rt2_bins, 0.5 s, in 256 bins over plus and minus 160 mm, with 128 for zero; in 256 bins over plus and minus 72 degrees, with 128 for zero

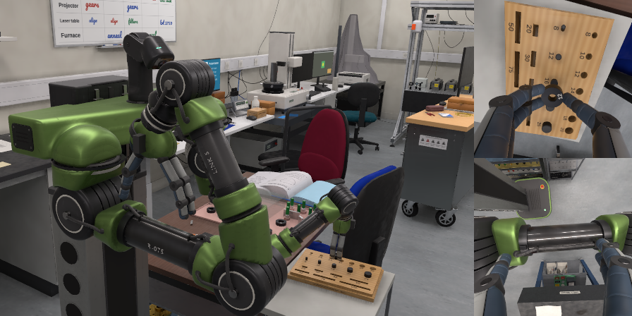R 251 -229 1261, 0 0 -100, 100 0 0, 126, tips 0 -75 146, 12 74 147, -12 74 147. L 411 558 825, -3 -3 -100, -10 99 -3, 25, tips 0 22 145, 12 -20 146, -12 -20 146. Base. Camera 745 -840 1586, -45 84 -29, 88 48 3

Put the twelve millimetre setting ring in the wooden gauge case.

0 128 128 128 128 128 128 0 128 128 128 128 128 128 128 128 128 99 126 116 128 128 135 234 128 128 128 128 128 128 128 128 128 128 128 128
